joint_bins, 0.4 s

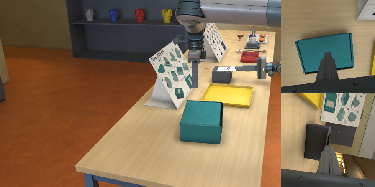R joints 16 78 -94 75 91 72 -87, 434 -707 863, 99 -2 -10, 10 0 100, 0. L joints 96 6 -113 93 95 -68 92, 559 -59 986, 0 1 -100, 11 -99 -1, 0. Torso joints 822. Base. Camera 282 1271 1511, 35 -86 -38, -93 -35 -5

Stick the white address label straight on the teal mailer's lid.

129 134 129 137 128 127 125 0 128 128 128 128 128 128 128 0 128 128 128 128
